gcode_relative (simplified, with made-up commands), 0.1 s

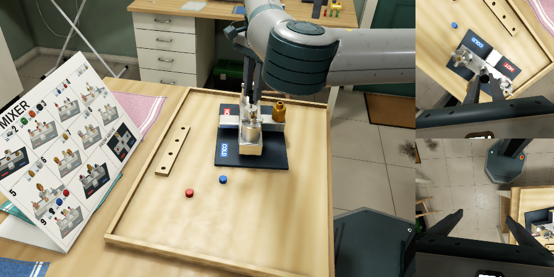R 476 -215 264, 0 0 -100, 0 100 0, 128. L 553 228 154, 0 1 -100, 91 -42 0, 24. Base. Camera 300 1063 687, 33 -71 -63, -91 -42 0

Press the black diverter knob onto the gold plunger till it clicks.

T2 G91 G1 X0.3 Y0.6 Z-2.1 A0.0 B0.0 C0.0 S16.4
